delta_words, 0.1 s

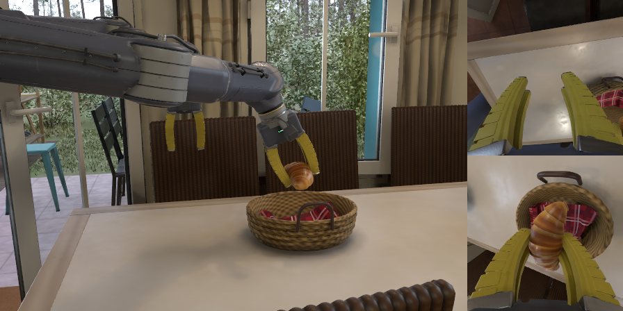R 152 296 1054, 39 92 6, -91 40 -7, 47. L -139 264 1262, 0 100 1, 99 -1 12, 60. Camera 1225, 0 22 97, 100 2 0

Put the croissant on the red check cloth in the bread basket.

R right 2 down 14 away 18 tipaway 0 close 2 L right 0 tipaway 0 close 1
